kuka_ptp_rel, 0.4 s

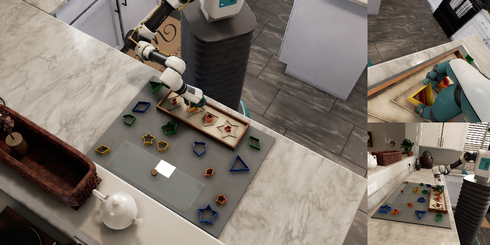R joints -3 48 124 75 -81 -40, 358 -268 71, 0 0 -100, 37 93 0, 36, tips 15 21 124, 24 72 125, 6 73 125, -10 43 56, -22 42 51. Torso joints 454. Base. Camera 1363 -679 1642, -50 18 -85, 33 94 1

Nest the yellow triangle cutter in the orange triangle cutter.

PTP_REL {A1 -0.94, A2 -2.85, A3 -1.28, A4 -2.73, A5 0.00, A6 -1.44}
GRIP(21.5)
